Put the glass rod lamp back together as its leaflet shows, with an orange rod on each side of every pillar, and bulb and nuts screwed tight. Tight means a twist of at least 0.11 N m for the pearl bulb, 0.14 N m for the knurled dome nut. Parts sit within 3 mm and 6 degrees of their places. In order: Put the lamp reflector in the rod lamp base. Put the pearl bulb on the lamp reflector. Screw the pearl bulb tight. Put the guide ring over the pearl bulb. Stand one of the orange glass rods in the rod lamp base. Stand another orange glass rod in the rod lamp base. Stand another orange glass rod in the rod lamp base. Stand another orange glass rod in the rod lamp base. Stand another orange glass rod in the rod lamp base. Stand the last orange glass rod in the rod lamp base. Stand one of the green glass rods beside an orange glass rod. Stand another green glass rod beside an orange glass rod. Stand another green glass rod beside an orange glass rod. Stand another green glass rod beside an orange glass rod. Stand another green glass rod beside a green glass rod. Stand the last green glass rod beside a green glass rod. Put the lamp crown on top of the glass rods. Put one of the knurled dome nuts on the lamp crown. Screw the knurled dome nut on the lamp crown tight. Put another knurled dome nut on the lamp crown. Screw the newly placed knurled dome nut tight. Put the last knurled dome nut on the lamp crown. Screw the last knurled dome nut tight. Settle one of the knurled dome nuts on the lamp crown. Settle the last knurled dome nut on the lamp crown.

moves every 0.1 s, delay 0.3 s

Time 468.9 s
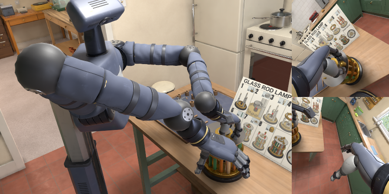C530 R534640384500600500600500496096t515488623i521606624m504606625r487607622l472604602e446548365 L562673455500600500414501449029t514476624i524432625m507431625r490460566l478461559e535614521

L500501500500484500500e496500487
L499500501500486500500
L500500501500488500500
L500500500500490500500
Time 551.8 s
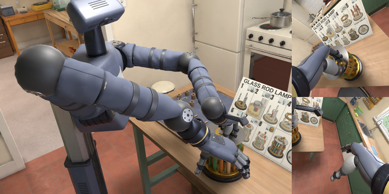C530 R534640384500600500600500496096t515488623i521606624m504606625r487607622l472604602e446548365 L561674455500600500428500430012t515468624i524441625m505441625r490458556l478458551e534617517

Re499501501 L500498501499515500500
L500498501499515500500
L501499501500514500500
L501499501500512500500
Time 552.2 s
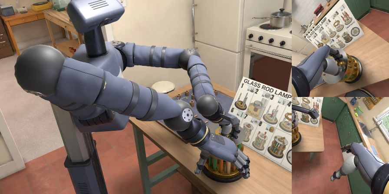C530 R534641384500600500600500496096t515488623i521606624m504606625r487607622l472604602e445549365 L561674455500600500414500448012t515468624i524441625m505441625r490457556l478458551e535615522

L501499500500510500500
L501499500500508500500
L500499501500506500500
hold
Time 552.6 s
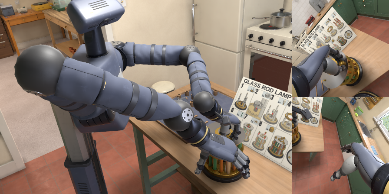C530 R534640384500600500600500496096t515488623i521606624m504606625r487607622l472604602e445549365 L561674455500600500406500466012t515468624i524441625m505441625r490457556l478458551e536613527

hold
Lt501478492i497512496
hold
hold
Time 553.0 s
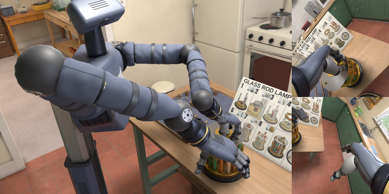C530 R534640384500600500600500496096t515488623i521606624m504606625r487607622l472604602e445549365 L561674455500600500404500473012t515468624i524441625m505441625r490457556l478458551e536613528

L500499501500502500500e500503503
L500499501500505500500
L500499501499507500500
L500499501500509500500
L500499501500511500500
